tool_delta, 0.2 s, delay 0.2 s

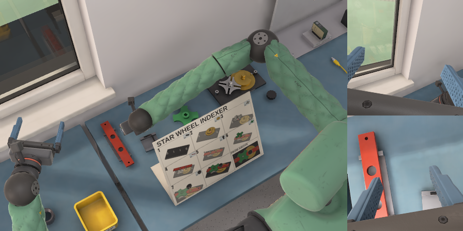R -189 1552 956, -27 86 43, 85 0 53, 68. L -396 1110 689, 6 7 100, 99 10 -7, 110. Base. Camera 1647, -1 84 54, 100 1 0

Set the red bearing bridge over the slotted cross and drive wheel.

R487433527500501501500 L499499500500500500500 B500500500
